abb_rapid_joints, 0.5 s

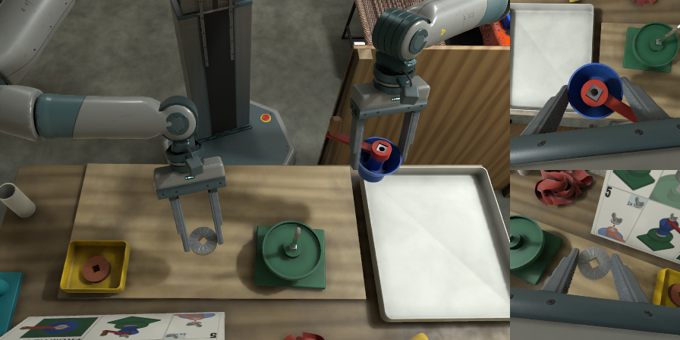R joints 74 49 -92 122 -145 80 87, 648 -244 142, 61 -7 -79, -11 -99 0, 57. L joints 83 37 -81 115 67 -89 -112, 632 137 233, 35 -5 -93, -15 -99 0, 90. Torso joints 804. Base. Camera 953 -262 958, -45 19 -87, 34 94 2
T_ROB_R: MoveAbsJ [73.9,48.6,-92.0,122.3,-145.3,79.8,86.8], vmax, fine, tool0;
T_ROB_R: g_MoveTo 56.5;
T_ROB_L: MoveAbsJ [82.8,36.8,-80.9,115.0,67.1,-89.0,-112.2], vmax, fine, tool0;
T_ROB_L: g_MoveTo 89.6;
Set_torso [804.2];
Set_base [0.0,0.0,0.0];

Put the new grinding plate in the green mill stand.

T_ROB_R: MoveAbsJ [83.5,45.3,-90.7,119.0,-130.8,68.1,64.2], vmax, fine, tool0;
T_ROB_R: g_MoveTo 40.1;
T_ROB_L: MoveAbsJ [83.0,36.9,-80.7,115.2,67.4,-89.1,-112.1], vmax, fine, tool0;
T_ROB_L: g_MoveTo 79.7;
Set_base [0.0,0.1,0.0];
